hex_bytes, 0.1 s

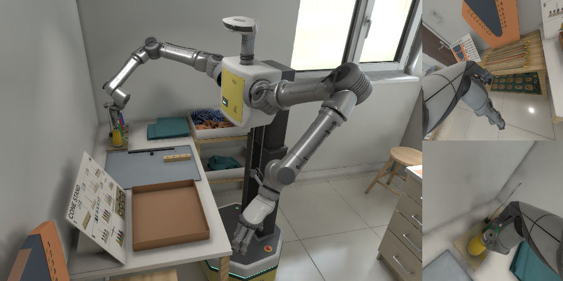R -551 784 1585, -6 100 -3, -53 0 85, 14, tips 15 29 134, 17 72 135, 7 48 73, -11 45 65. L 133 734 687, 0 100 0, 67 0 74, 104, tips 9 10 133, 25 -112 135, 6 -113 135, -11 -113 131. Base. Camera 948, 1 49 87, 100 -2 0

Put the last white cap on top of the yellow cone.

7FC7FB848800800800FFF800800800800800800800800800800800800800800800800800800000800800800800800800800800800800800800800800800
